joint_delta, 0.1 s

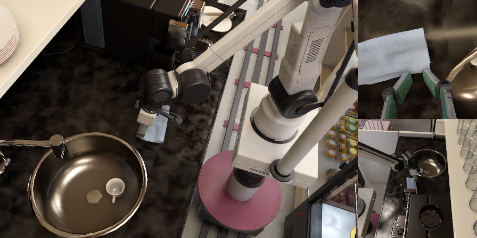R joints -31 14 137 -4 81 27, 495 255 935, 17 1 -99, -7 100 0, 23. Torso joints 273. Base. Camera 307 820 1842, 7 -59 -81, -96 -27 11

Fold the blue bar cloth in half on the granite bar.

R497469460496502529505 B500500500
